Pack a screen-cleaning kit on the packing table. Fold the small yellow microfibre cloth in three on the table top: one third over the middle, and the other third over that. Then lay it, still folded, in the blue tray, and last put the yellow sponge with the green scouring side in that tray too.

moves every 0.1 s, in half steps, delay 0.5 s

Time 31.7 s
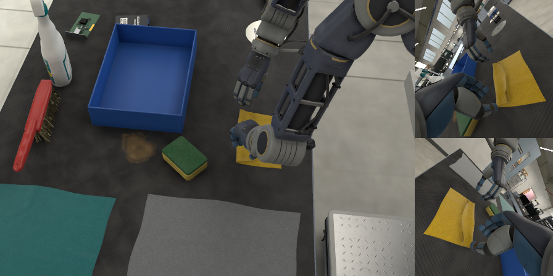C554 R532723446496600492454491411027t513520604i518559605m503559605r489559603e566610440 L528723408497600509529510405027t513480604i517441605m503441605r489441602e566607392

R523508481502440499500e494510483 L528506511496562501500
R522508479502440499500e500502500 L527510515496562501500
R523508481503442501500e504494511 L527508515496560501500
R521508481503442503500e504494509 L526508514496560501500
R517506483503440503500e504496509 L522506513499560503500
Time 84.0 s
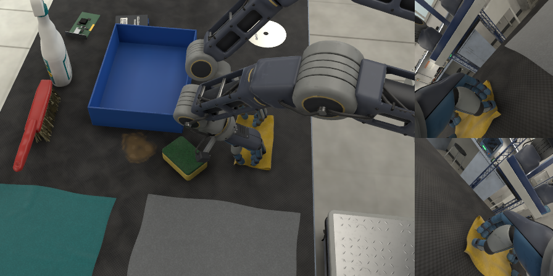C554 R531733441510599498596489476013t513526604i518552605m503552605r490553602e560635453 L527733407511599500401511500013t512473605i518448605m503448605r490447602e551637380

hold
R502498499 L502498499
hold
hold
hold
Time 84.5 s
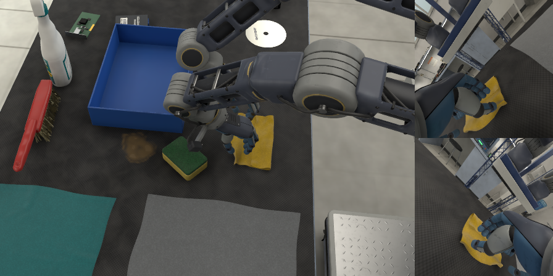C554 R525727440509600498595491469019t512523604i518555605m503555605r489556602e560634452 L522727411509600500401509494020t512477605i518445605m503444605r490444602e551638381

R500516500497502499500 L502516499501500497500
R498534501497502497500 L500534500500502496500
R498538501 L500538500
R498530501499500498500 L500530500
R500516500 L499516498500500500500
hold
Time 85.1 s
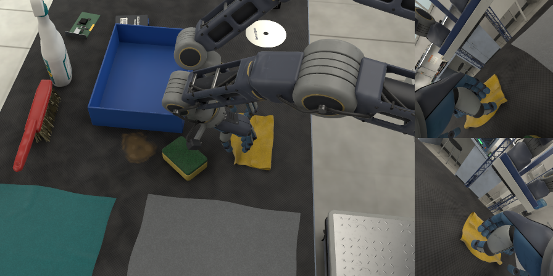C554 R524727440508600498595491469020t512523604i518556605m503555605r489556602e560635452 L521727412509600501401509493020t512477605i518445605m503444605r490444602e551638381

L502498499
hold
hold
R502500499 L502500499
R502502499 L502502499
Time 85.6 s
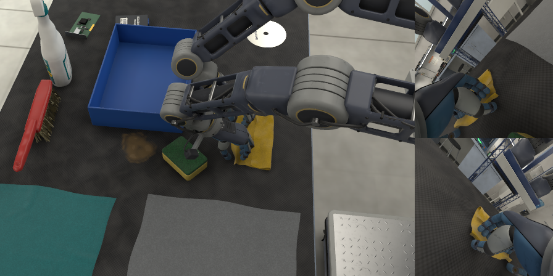C554 R523735440511599496594489468020t512523604i518556605m503555605r489556602e558644451 L521735412511599501401511494020t512477605i518445605m503444605r490444602e550647383

R502502499 L502504499
R504502499 L504504499
Rt500499500
Rt500505500i500495500m500496500r500495500 Lt500495500i500505500m500505500r500506500
Rt500505500 Lt500495500
R504504499i500495500m500496500r500495500 Li500506500m500505500r500506500
Rt500505500i500495500m500495500r500495500 Lt500494500i500506500m500505500r500506500
